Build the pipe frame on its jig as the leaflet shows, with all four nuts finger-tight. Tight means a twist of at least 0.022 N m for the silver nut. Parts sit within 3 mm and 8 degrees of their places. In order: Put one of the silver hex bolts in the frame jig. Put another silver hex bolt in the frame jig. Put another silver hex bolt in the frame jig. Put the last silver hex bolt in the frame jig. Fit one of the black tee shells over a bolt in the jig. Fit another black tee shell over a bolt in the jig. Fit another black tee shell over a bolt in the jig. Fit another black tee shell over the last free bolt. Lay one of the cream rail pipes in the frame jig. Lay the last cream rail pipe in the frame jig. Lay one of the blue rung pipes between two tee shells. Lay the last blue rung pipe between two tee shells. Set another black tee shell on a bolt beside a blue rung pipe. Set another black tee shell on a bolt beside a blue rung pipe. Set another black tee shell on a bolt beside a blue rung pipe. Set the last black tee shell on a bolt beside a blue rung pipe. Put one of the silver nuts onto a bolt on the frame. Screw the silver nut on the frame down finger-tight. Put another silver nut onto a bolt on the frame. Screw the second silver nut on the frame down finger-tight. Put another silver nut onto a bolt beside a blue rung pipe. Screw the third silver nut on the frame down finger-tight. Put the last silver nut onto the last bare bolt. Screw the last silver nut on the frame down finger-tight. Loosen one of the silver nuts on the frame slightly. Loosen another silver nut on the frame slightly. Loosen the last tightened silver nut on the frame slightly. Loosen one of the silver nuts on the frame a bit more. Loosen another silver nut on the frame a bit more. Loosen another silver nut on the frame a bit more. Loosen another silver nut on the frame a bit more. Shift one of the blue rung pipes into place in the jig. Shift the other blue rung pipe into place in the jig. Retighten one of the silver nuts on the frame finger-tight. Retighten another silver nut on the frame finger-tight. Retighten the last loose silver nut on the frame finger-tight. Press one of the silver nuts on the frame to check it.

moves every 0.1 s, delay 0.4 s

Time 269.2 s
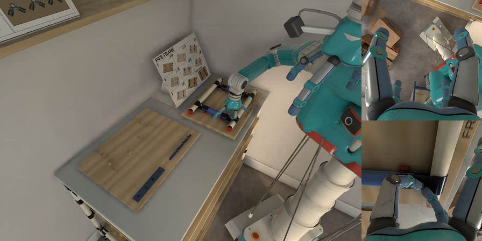C545 R562694453500600500508500400005t500491611i597500608m500509611r403500608e620634497 L562559322500600500453500588126t500573623i573500623m500427623r427500623e620539295

R500501501500555500500e507519483
R500501501500555500500e503508493
R501501501500551500500e500500500
R501501501500532499500e500497502
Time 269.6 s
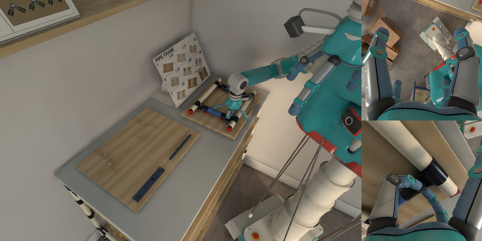C545 R562694453500600500432500427005t500491611i598500607m500509611r402500607e626646488 L562559322500600500453500588126t500573623i573500623m500427623r427500623e620539294

R501501501500512499500
hold
hold
R501499501502500503500t500505496m500491493r498500498
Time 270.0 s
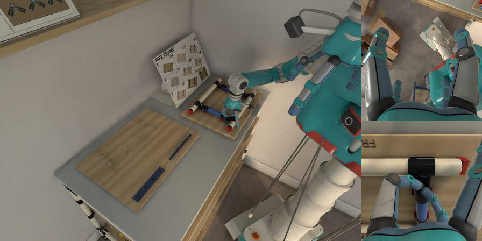C545 R562694453500600500401500486005t500491611i598500607m500509611r402500607e627648486 L562559322500600500453500588126t500573623i573500623m500427623r427500623e620539294

R501497501504496506500t500502499m500497498r499500499
R501495500504475504500t500499500m500501500r500500501
R501494500504453500500t500498500m500502500r501500501
R500496501504444498500t500496500m500504500
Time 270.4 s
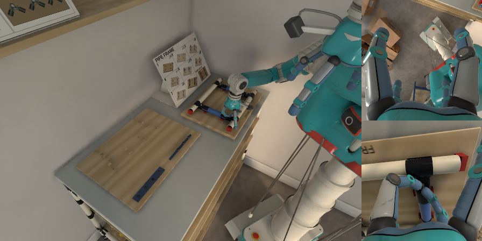C545 R562694453498600501401498488005t500491611i598500607m500509611r401500606e627647486 L562559322500600500453500588126t500573623i573500623m500427623r427500623e620539294

R500498500503443498500t500496500i499500501m500505500r501500501
R501499500503443498500
R501499500503442498500i499500502r501500501e481467516
R500499500503442497500
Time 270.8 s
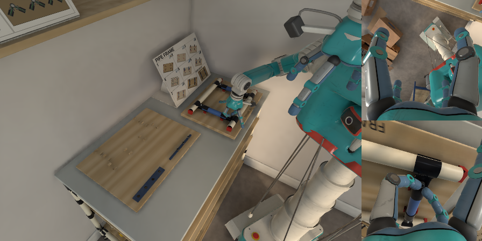C545 R562693454494600504424498435008t500489611i598500607m500510611r402500607e623637495 L562559322500600500453500588126t500573623i573500623m500427623r427500623e620539294

R500500500503446497500
R500500500502467499500
R501499500500489500500
hold
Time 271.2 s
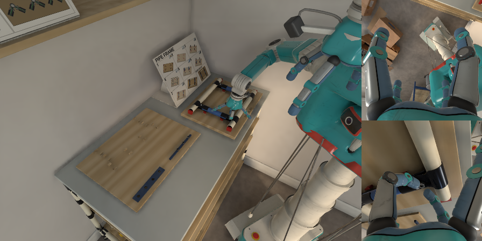C545 R562693453494600504502504400015t500486611i598500607m500514611r403500608e614622502 L562559322500600500453500588126t500573623i573500623m500427623r427500623e620539295

R500498501500500500500
R500499500t500504500i501500499m500496500
R500500500t500502499m500496498r501500501
R501502500500504500500t500508495i499500501m500488492r503500502
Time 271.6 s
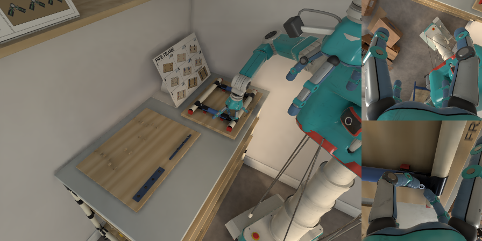C545 R562693453494600504532505405015t500486611i595500610m500514611r403500608e611616503 L562559322500600500453500588126t500573623i573500623m500427623r427500623e620539295

R501501500499525501500t500502499i501500499m500497498r501500500e513519495
R500499501497547502500t500507496i499500500m500490494r501500501
R501499501496556503500t500513490i497500502m500482486r504500503
R501499501497558502500t500515487i495500504m500479481r505500504
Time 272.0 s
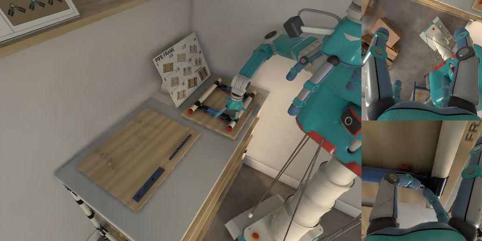C545 R562694453494600504530505405007t500489610i595500610m500510609r404500609e611617503 L562559322500600500453500588126t500573623i573500623m500427623r427500623e620539295

R500500500497558502500t500514488i496500503m500479482r505500504e520537480
R500500500497558502500t500514489i497500502m500480483r505500504
R501500500497558502500t500512490i498500501m500481485r506500504
R500499500497554502500t500511491m500483486
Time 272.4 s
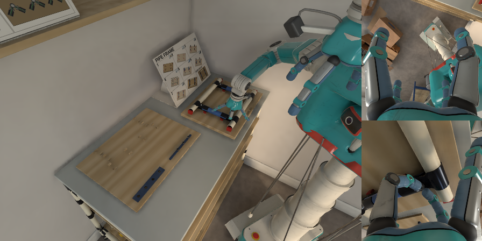C545 R563694454494600503453500412007t500490610i589500614m500510610r408500612e621631498 L562559322500600500453500588126t500573623i573500623m500427623r427500623e620539294

R500495501498534501500t500510492i501500499m500484487r506500504
R500492501500507500500t500509493m500485488r506500503
R500492500502477500500i503500498r506500503
R500494500503453499500t500508493m500486489r506500503e489474522
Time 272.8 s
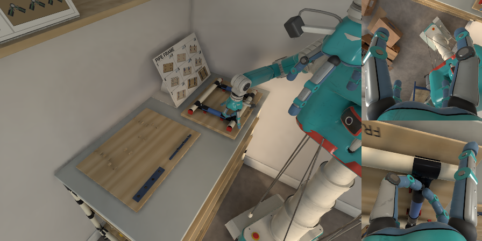C545 R563694453494600503402495479007t500490610i583500619m500510610r414500616e628646488 L562559322500600500453500588126t500573623i573500623m500427623r427500623e620539294

R501495500503443498500t500508494m500487490r505500503
R501496500503442498500t500507495m500488491
R500497500503442498500m500489491
R500497500503442498500t500506495m500490492
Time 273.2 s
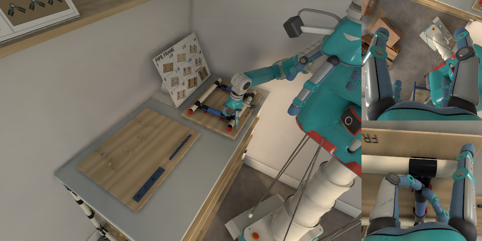C545 R562692454494600504411497454006t500490611i581500620m500510611r421500620e626641492 L562559322500600500453500588126t500573623i573500623m500427623r427500623e620539294

R501499500503442497500t500497503i515500488m500505505r480500487e480468513
R501501500503446498500
R500504500502467499500
R501506501501493500500i509500493
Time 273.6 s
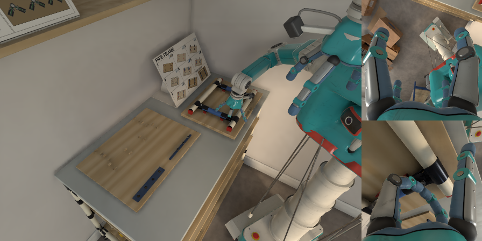C545 R562692453494600504480502402000t500494608i582500620m500504606r424500622e617625501 L562559322500600500453500588126t500573623i573500623m500427623r427500623e620539294

R500504501499523501500
R500501500497547502500i503500497
R500501500496557502500t500499501m500502502e523537486
R500501501496559502500
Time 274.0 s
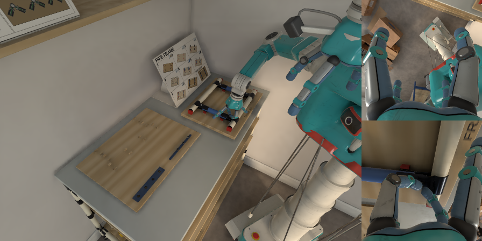C545 R562694454494600504529506405003t500491611i593500611m500508610r405500610e612618503 L562559322500600500453500588126t500573623i573500623m500427623r427500623e620539294

R501501501497560502500t500498502m500503502
R501501500497560502500
R500501500497559502500m500503503e518537472
R500500500497555502500t500497503m500503503
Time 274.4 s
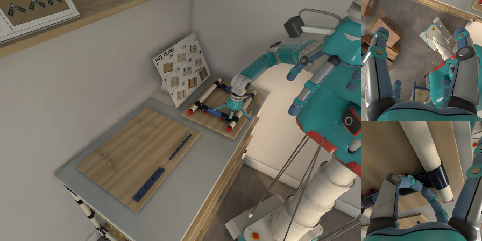C545 R562694454494600503454500411003t500492610i596500608m500508610r404500609e621632498 L562559322500600500453500588126t500573623i573500623m500427623r427500623e620539295

R501496500498535501500m500503503
R501493501500509500500m500504503
R500494501502479499500m500501501
R500496500503454498500t500501499m500499499
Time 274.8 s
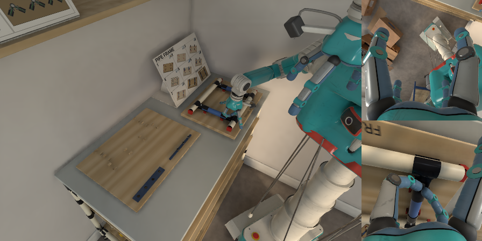C545 R562694453494600503403495477003t500492610i596500608m500508610r404500609e628646487 L562559322500600500453500588126t500573623i573500623m500427623r427500623e620539294

R501497500503444498500
R500498500503442498500
R500498500503442498500m500499499e483468519
R501498500503442498500
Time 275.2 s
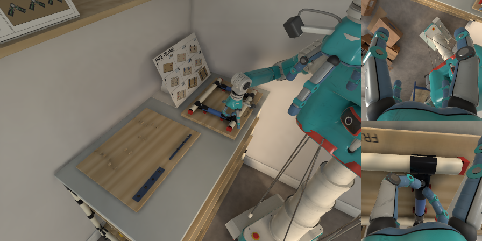C545 R562692454494600504407496463009t500489613i596500608m500511613r404500609e628645488 L562559322500600500453500588126t500573623i573500623m500427623r427500623e620539294

R501499500503443497500
R500500501503447498500
R500503501502467499500
R501506500500492500500
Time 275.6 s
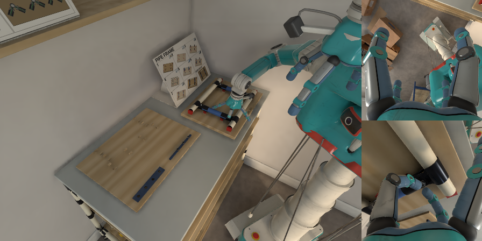C545 R562692453494600504481503402006t500490611i596500608m500510611r404500609e618626500 L562559322500600500453500588126t500573623i573500623m500427623r427500623e620539295

R500504500498523501500e512520494
R500501500497547502500e521532489
R500501500497557502500
R500500501497559502500m500502503
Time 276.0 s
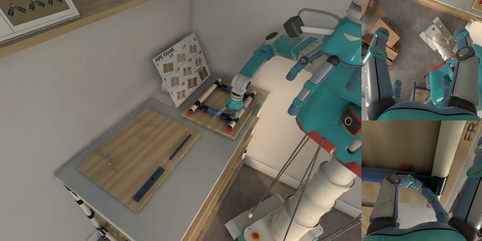C545 R563694453494600504530505405005t500490611i596500608m500508610r404500609e612618503 L562559322500600500453500588126t500573623i573500623m500427623r427500623e620539295

R500500501497560502500t500501500e521537479
R500500501497560502500
R500500501497560502500m500503504
R500500500497555502500m500504504
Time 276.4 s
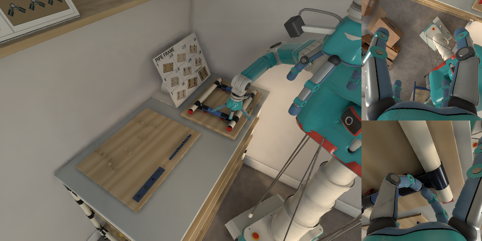C545 R562694453494600504455501411004t500490611i596500608m500508609r404500609e621632497 L562559322500600500453500588126t500573623i573500623m500427623r427500623e620539294

R501496500498535501500
R501493501500509500500m500504504
R500494501502478500500e495489510
R500495500503454499500m500499499
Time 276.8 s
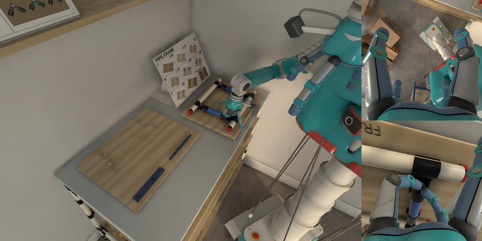C545 R562694453494600504403495477004t500491611i596500608m500508610r404500609e628647487 L562559322500600500453500588126t500573623i573500623m500427623r427500623e620539294

R501497500503445498500m500498498
R500498500503443497500
R500499500503442497500
R501498500503442498500e482467516
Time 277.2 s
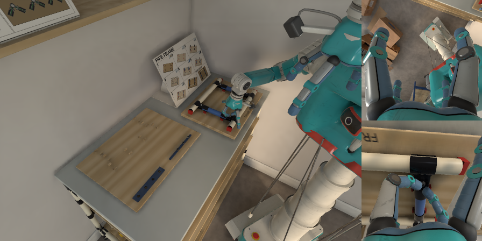C545 R562692453494600504412496453007t500491611i596500608m500511613r404500609e627643490 L562559322500600500453500588126t500573623i573500623m500427623r427500623e620539294

R501499501503442498500
R501499501503446498500
R500499500502467498500
R500498500500489499500
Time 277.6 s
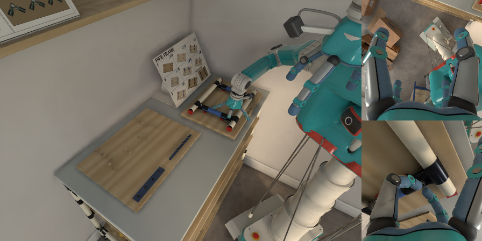C545 R562692453494600504480503402005t500491611i596500608m500510612r404500609e618627500 L562559322500600500453500588126t500573623i573500623m500427623r427500623e620539294

R500498500500498500500
hold
hold
R501503500
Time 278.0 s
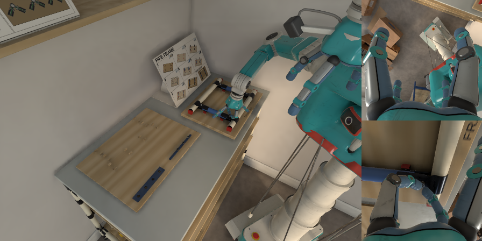C545 R562692454495600504532505405005t500491611i596500608m500510612r404500609e612618503 L562559322500600500453500588126t500573623i573500623m500427623r427500623e620539294

R501506500499504501500
R500504500498525502500e513521493
R500501500497547502500e520532489
R500501500497557502500t500499501
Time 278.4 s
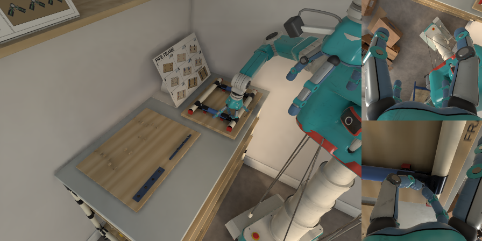C545 R562693453495600504532505405005t500491611i596500608m500510612r404500609e612618503 L562559322500600500453500588126t500573623i573500623m500427623r427500623e620539294

R500501501497559502500
R500501501496559502500m500501501e521537477
R500501501496559502500
R500501501497559502500
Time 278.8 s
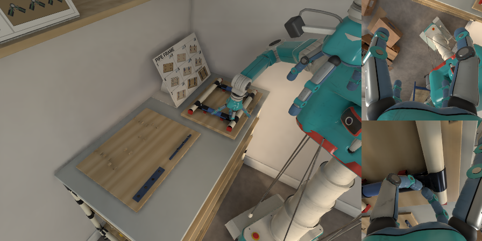C545 R562694453494600504474502403004t500491610i596500608m500509610r404500609e619629499 L562559322500600500453500588126t500573623i573500623m500427623r427500623e620539295

R500500500497555502500m500501502
R501497500498534501500t500498502
R501493501500509500500
R500493501502478499500
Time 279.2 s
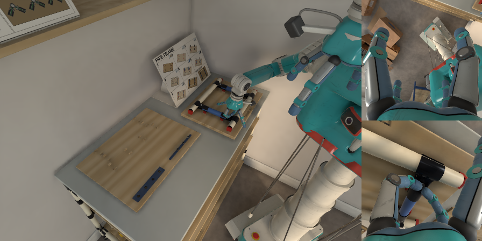C545 R562694453494600503409496459004t500491610i596500608m500509610r404500609e628645489 L562559322500600500453500588126t500573623i573500623m500427623r427500623e620539294

R500495500503454498500t500501500m500500499
R500497500503444498500t500501499e487469525
R500498500503442498500
R501499500503442498500
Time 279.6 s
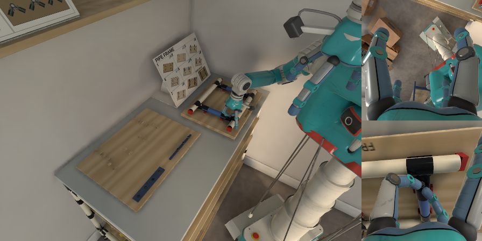C545 R562692453494600504404495472007t500490612i596500608m500510612r404500609e628646487 L562559322500600500453500588126t500573623i573500623m500427623r427500623e620539294

R501499500503442498500
R501499501503442497500e480467515
R500500500503446498500
R500503500502467499500
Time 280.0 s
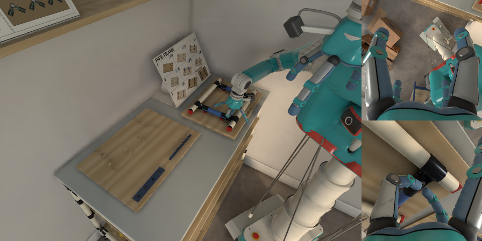C545 R562692453494600504459501409006t500491611i596500608m500510611r404500609e621632498 L562559322500600500453500588126t500573623i573500623m500427623r427500623e620539294

R500506500501493500500
R500504500498523501500
R501501501497547502500m500500501
R501501501497558502500e524536484
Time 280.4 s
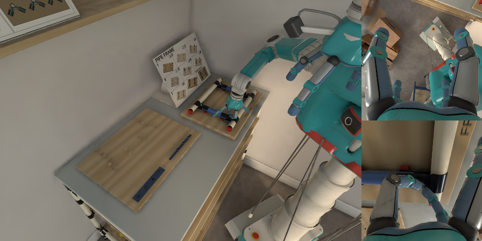C545 R562693453494600504531505405006t500491611i596500608m500510611r404500609e613620502 L562559322500600500453500588126t500573623i573500623m500427623r427500623e620539295

R500500500496559502500t500499502m500501502
R500500500496559502500
R501500500497560502500e519537474
R501500500497560502500t500498503m500502503
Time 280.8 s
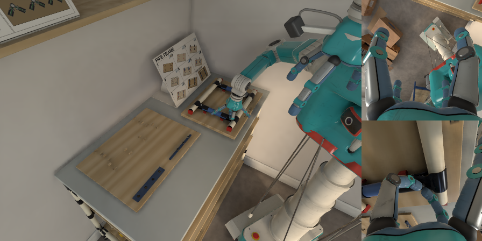C545 R562694453494600504475502403003t500491610i596500608m500508610r404500609e620630498 L562559322500600500453500588126t500573623i573500623m500427623r427500623e620539294

R500500500497555502500
R500497500498535501500m500503503
R501493501500509500500
R500493501502478499500t500498502m500502501
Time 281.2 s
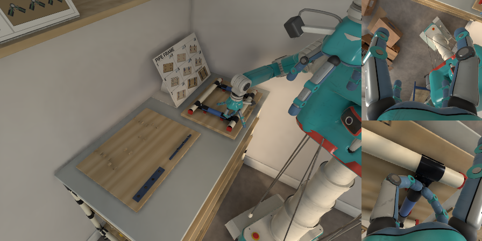C545 R562694453494600503409496459003t500492610i596500608m500508610r404500609e628645488 L562559322500600500453500588126t500573623i573500623m500427623r427500623e620539294

R500496500503454498500t500500499m500500499
R501498500503444498500m500499498e487469526
R501498500503442498500
R501498500503442498500
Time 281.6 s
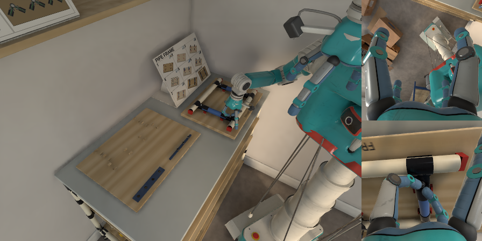C545 R562692453494600504404496472007t500490613i596500608m500511613r404500609e628647486 L562559322500600500453500588126t500573623i573500623m500427623r427500623e620539294

R500498500503443498500
R500499501503443498500e481467515
R500500501503446498500
R501503500502467498500
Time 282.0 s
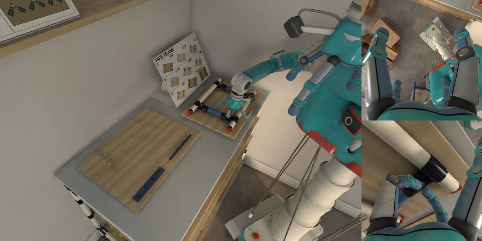C545 R562692453494600504460501409006t500490611i596500608m500510611r404500609e621632497 L562559322500600500453500588126t500573623i573500623m500427623r427500623e620539294

R500506500500493499500
R500504500498523501500
R501501500497546502500e521531488
R501500500497557502500m500501502
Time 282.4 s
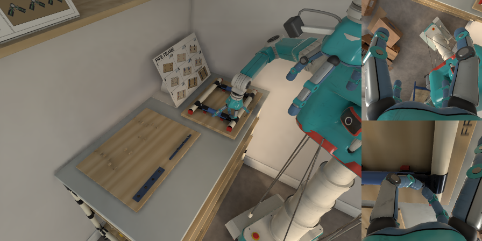C545 R563693453494600504530505405006t500490611i596500608m500509611r404500609e613620502 L562559322500600500453500588126t500573623i573500623m500427623r427500623e620539294

R500500501497560502500t500501500m500502503
R499500501497560502500e520537477
R500500500497560502500
R500500500497560502500m500503504
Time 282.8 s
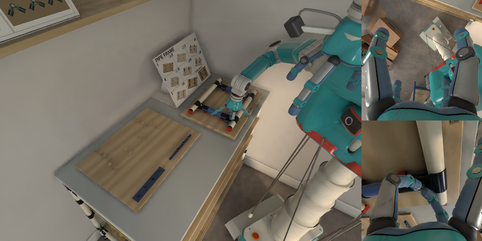C545 R563694453494600503475502403004t500490611i596500608m500508609r404500609e620631498 L562559322500600500453500588126t500573623i573500623m500427623r427500623e620539294

R501499501497555502500
R501496501499535501500m500504504
R500493501500509500500m500504504e498498502
R500493501501481500500e491478521
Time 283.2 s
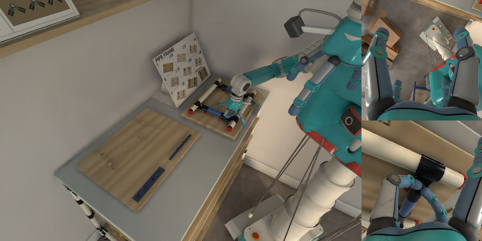C545 R562694453494600503409496459004t500491611i596500608m500508610r404500609e628646488 L562559322500600500453500588126t500573623i573500623m500427623r427500623e620539294

R501495500503458499500m500500499
R501497500503447498500m500498498
R500498500503444498500
R500499500503443498500
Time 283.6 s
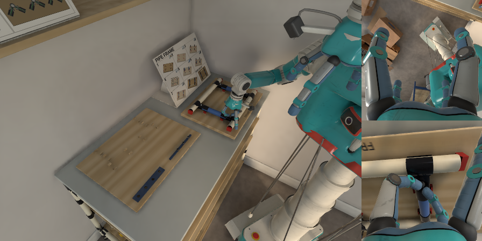C545 R562692453494600504404495474007t500491611i596500608m500511614r404500609e628646488 L562559322500600500453500588126t500573623i573500623m500427623r427500623e620539294

R500499500503442497500e481467517
R501499500504442497500
R501499500503444498500
R501499500502462499500
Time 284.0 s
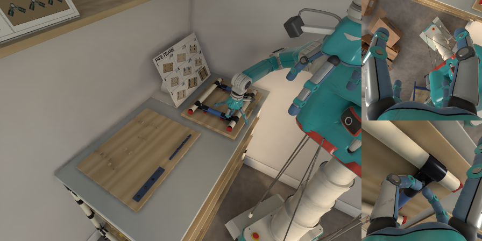C545 R562692453494600504455500411005t500491611i596500608m500510612r404500609e620630498 L562559322500600500453500588126t500573623i573500623m500427623r427500623e620539295

R500498501501485500500
hold
hold
R500503500
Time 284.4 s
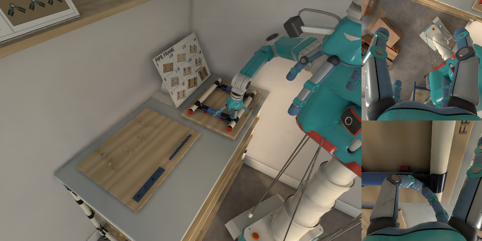C545 R562693453494600504530506405005t500491611i596500608m500510612r404500609e612617503 L562559322500600500453500588126t500573623i573500623m500427623r427500623e620539294

R500506500500505500500
R499504500498525501500
R500501500497547502500t500499500e521531490
R501501501497557502500
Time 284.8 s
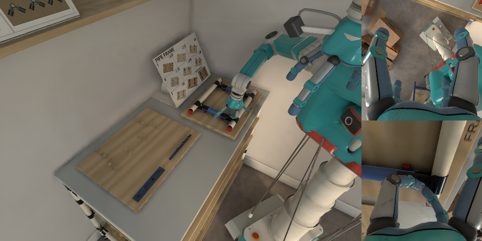C545 R562693453494600504532506405005t500491611i596500608m500510612r404500609e612617503 L562559322500600500453500588126t500573623i573500623m500427623r427500623e620539294

R500501500496558502500t500498501m500502501
R500500500496559502500t500498502m500503502
R500500500497559502500e520538476
R500500500497559502500
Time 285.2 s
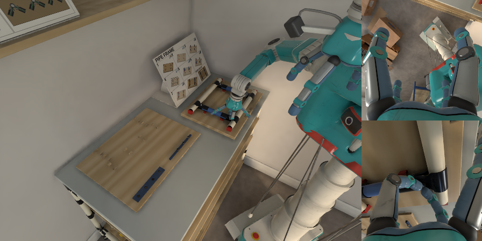C545 R562694453494600504474502403003t500492610i596500608m500508610r404500609e618628499 L562559322500600500453500588126t500573623i573500623m500427623r427500623e620539294

R500500500497555502500m500503502
R501496500498534501500t500498503
R501493500500509500500m500502502
R500493500502478499500t500499501m500500501
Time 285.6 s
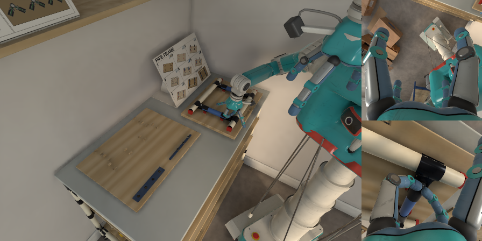C545 R562694453494600503409496459004t500491610i596500608m500509610r404500609e627644490 L562559322500600500453500588126t500573623i573500623m500427623r427500623e620539294

R500495500503454499500t500501499m500499499
R501498500503444498500
R500499500503442498500m500499499e484467522
R500498500503442498500
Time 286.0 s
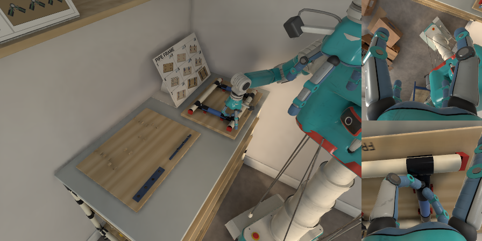C545 R562692453494600504404496473008t500489613i596500608m500511612r404500609e627645488 L562559322500600500453500588126t500573623i573500623m500427623r427500623e620539294

R500498500503442497500
R501499500503442497500e480467514
R500500501503446498500
R501503500502467499500
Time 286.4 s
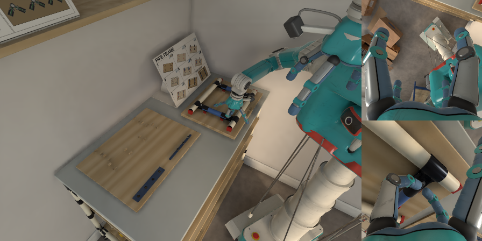C545 R562692453494600504459501409006t500490612i596500608m500510611r404500609e620630498 L562559322500600500453500588126t500573623i573500623m500427623r427500623e620539294

R501506500500493500500
R500504500498523501500
R500501501497547502500
R500500501497557502500m500501502e524537485
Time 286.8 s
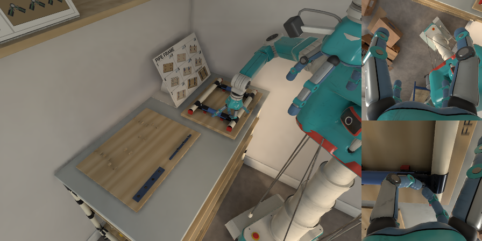C545 R562693453494600504530506405006t500490612i596500608m500510611r404500609e612619503 L562559322500600500453500588126t500573623i573500623m500427623r427500623e620539294

R500500500497559502500
R500500500497560502500m500502503
R500500500497560502500
R500501500497560503500
